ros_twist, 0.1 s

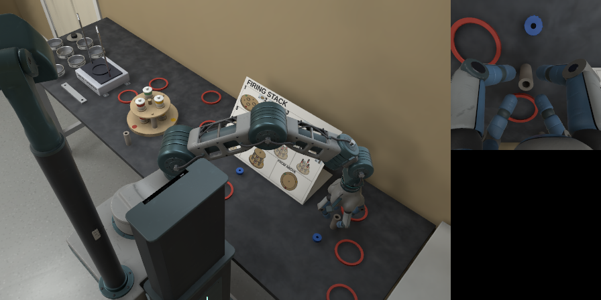R -339 -484 839, 0 0 -100, 70 -71 0, 46, tips 0 -33 157, 33 0 158, 0 33 158, -33 0 158. Base. Camera -548 265 1907, 47 -48 -74, -72 -70 0

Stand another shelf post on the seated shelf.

twist: {linear: {x: 0.001, y: 0.009, z: -0.072}, angular: {x: 0.00, y: 0.00, z: 0.00}}
gripper: {position: 0.046}
thumb: {thumb_x: 0.000, thumb_y: 0.000, thumb_z: 0.000}
index: {index_x: 0.000, index_y: 0.000, index_z: 0.000}
middle: {middle_x: 0.000, middle_y: 0.000, middle_z: 0.000}
ring: {ring_x: 0.000, ring_y: 0.000, ring_z: 0.000}
cmd_vel: {linear: {x: 0.000, y: 0.000}, angular: {z: 0.00}}
